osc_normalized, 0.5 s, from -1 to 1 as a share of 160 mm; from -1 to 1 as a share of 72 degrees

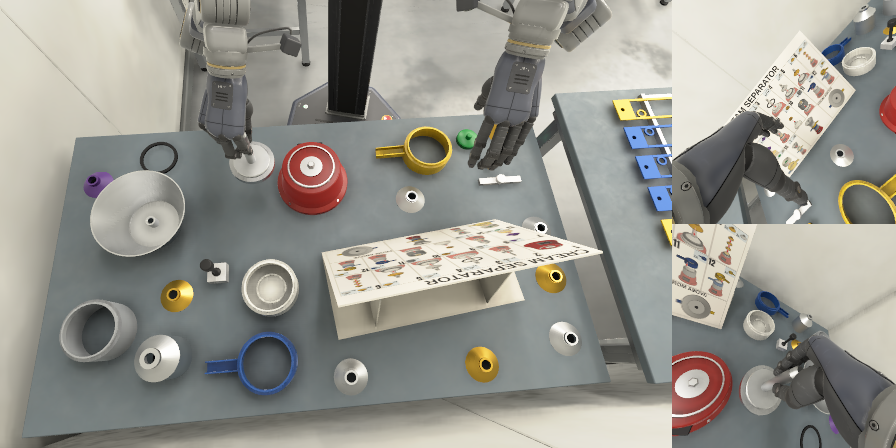R 573 -121 206, -1 0 -100, 100 -1 -1, 9, tips 15 31 124, 23 54 126, 6 56 125, -10 41 57, -22 41 52. L 508 289 266, 0 0 -100, -100 0 0, 96, tips 15 12 123, 21 -106 124, 4 -106 125, -13 -107 122, -28 -104 102. Base. Camera 900 96 791, -33 -4 -94, -17 98 2

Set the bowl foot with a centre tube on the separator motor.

[-0.217, 0.594, -0.054, 0.000, 0.000, 0.000, 1.00, 0.000, 0.000, 0.000, 0.000, 0.000, 0.000, 0.000, 0.000, 0.000, 0.000, 0.000, 0.000, 0.000, 0.000, 0.000, -0.001, 0.005, -0.001, 0.000, 0.000, 0.000, -1.00, 0.000, 0.000, 0.000, 0.000, 0.000, 0.000, 0.000, 0.000, 0.000, 0.000, 0.000, 0.000, 0.000, 0.000, 0.000, 0.000, 0.000, 0.000]
